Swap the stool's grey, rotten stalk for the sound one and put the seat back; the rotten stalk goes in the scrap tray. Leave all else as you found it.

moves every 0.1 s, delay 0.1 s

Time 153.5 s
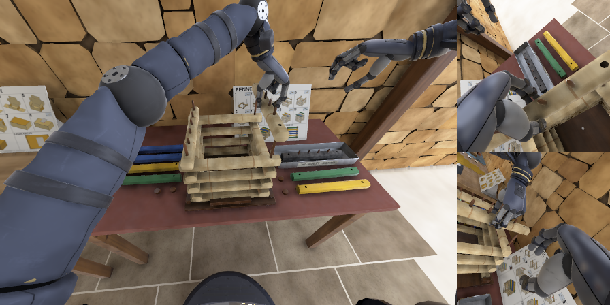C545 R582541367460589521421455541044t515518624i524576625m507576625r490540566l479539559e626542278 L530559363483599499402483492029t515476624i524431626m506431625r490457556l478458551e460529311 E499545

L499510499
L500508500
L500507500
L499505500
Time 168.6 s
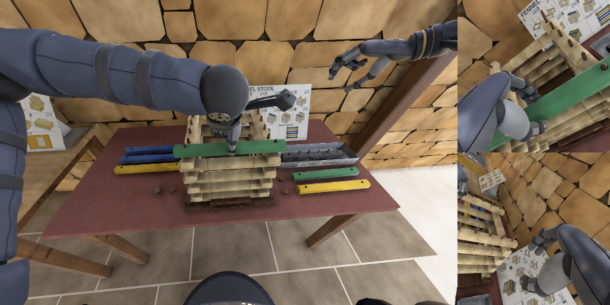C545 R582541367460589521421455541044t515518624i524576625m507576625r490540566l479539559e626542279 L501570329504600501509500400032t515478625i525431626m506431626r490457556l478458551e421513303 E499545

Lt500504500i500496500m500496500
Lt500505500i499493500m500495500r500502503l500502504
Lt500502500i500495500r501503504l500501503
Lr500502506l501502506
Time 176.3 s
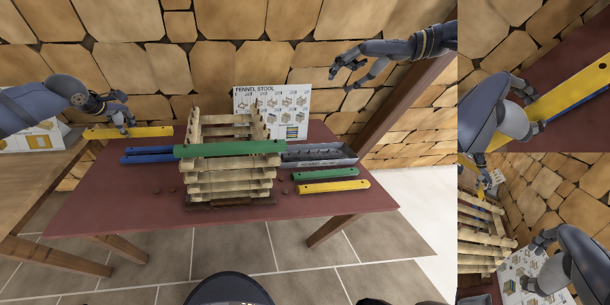C545 R582541367460589521421455541044t515518624i524576625m507576625r490540566l479539559e627542279 L407579365500600500509500400028t515476624i523432626m506432625r490457556l478458551e371539270 E499545

L513447496
L522453493
L532460490
L541471487
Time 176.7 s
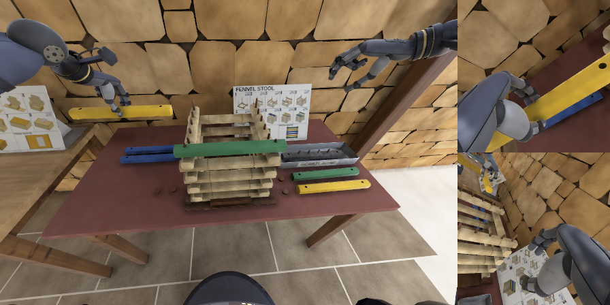C545 R582540367460589521421455541044t515518624i524576625m507576625r490540566l479539559e627542279 L416558362500600500509500400028t515476624i523432626m506432625r490457556l478458551e374531273 E499545

L547480485e514481512
L551490484e515482513
L553497483e517484515
L552501483e518487517
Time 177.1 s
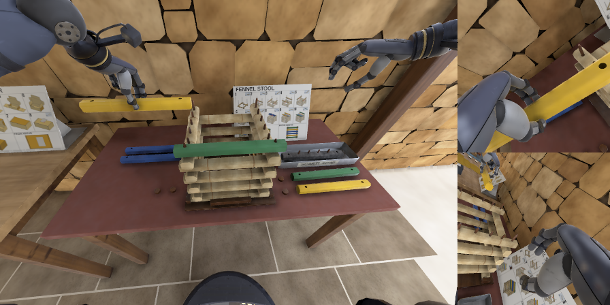C545 R582540367460589521421455541044t515518624i524576625m507576625r490540566l479539559e626542279 L438552356500600500509500400028t515476624i523432626m506432625r490457556l478458551e381524279 E499545

L551501483e521486518
L552501483e524484518
L552501482e528483519
L553501482e531484519
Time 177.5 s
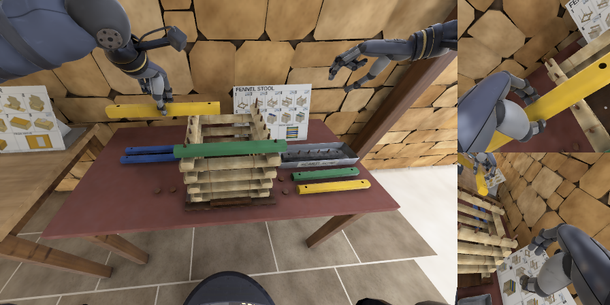C545 R582541367460589521421455541044t515518624i524576625m507576625r490540566l479539559e627542279 L460552348500600500509500400028t515476624i523432626m506432625r490457556l478458551e391517287 E499545

L553501483e535484519
L553501486e539484519
L554502488e542486519
L552505492e544489518
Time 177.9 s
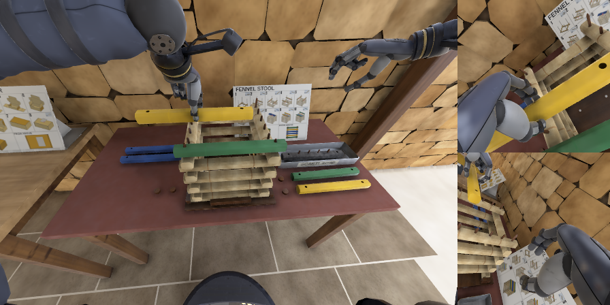C545 R582540367460589521421455541044t515518624i524576625m507576625r490540566l479539559e626542279 L483553342500600500509500400028t515476624i523432626m506432625r490457556l478458551e407510295 E499545

L548507497
L535506501
L521504501
L509502500
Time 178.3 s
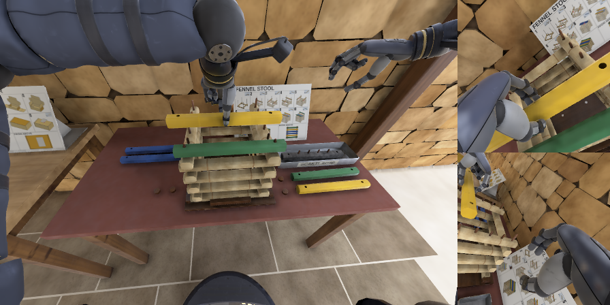C545 R582541367460589521421455541044t515518624i524576625m507576625r490540566l479539559e626542278 L499555342500600500509500400028t515476624i523432626m506432625r490457556l478458551e421509300 E499545

hold
hold
hold
L499507500500500499500
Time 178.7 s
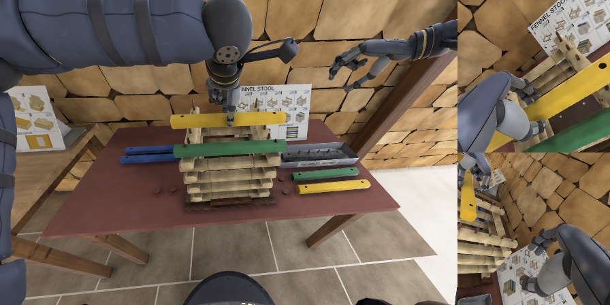C545 R582541367460589521421455541044t515518624i524576625m507576625r490540566l479539559e626542279 L500555342500600500509500400028t515476624i523432626m506432625r490457556l478458551e422509301 E499545

L499514500
L499518499500500499500
L500519499
L500517499
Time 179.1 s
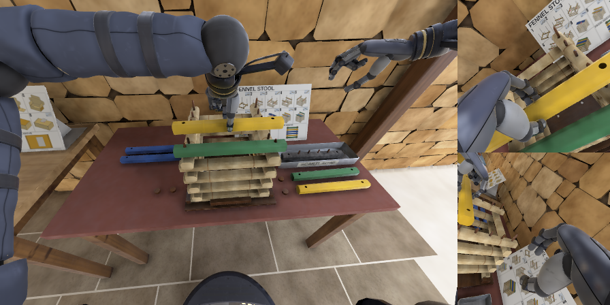C545 R582541367460589521421455541044t515518624i524576625m507576625r490540566l479539559e627542279 L500562341501600500509500400028t515476624i523432626m506432625r490457556l478458551e421512302 E499545

L500515500e499503502
L499512500
L500509500
L500506500
